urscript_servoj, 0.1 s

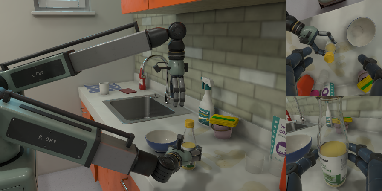R joints 15 65 93 97 -53 -24, 686 -140 83, 77 61 -17, 62 -78 0, 53, tips 0 -37 146, 12 33 147, -12 33 147. L joints -25 105 262 0 -106 -83, 647 -105 282, 0 0 -100, 31 95 0, 94, tips 0 58 146, 12 -53 147, -12 -53 147. Torso joints 685. Camera 194 -885 540, 37 89 -26, 92 -39 -2
servoj([0.2602, 1.1299, 0.093, 1.6890, -0.9193, -0.4198]) # right
rq_move(148) # right
set_thumb([0.000, -0.037, 0.146]) # right
set_index([0.012, 0.033, 0.147]) # right
set_middle([-0.012, 0.033, 0.147]) # right
servoj([-0.4313, 1.8402, 0.262, -0.0005, -1.8423, -1.4552]) # left
rq_move(66) # left
set_thumb([0.000, 0.058, 0.146]) # left
set_index([0.012, -0.053, 0.147]) # left
set_middle([-0.012, -0.053, 0.147]) # left
set_torso([0.685])

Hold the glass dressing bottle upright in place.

rq_move(180) # right
set_thumb([0.000, -0.018, 0.141]) # right
set_index([0.012, 0.022, 0.144]) # right
set_middle([-0.012, 0.022, 0.144]) # right
servoj([-0.4322, 1.8404, 0.262, -0.0017, -1.8422, -1.8298]) # left
rq_move(90) # left
set_thumb([0.000, 0.051, 0.146]) # left
set_index([0.012, -0.048, 0.147]) # left
set_middle([-0.012, -0.048, 0.147]) # left
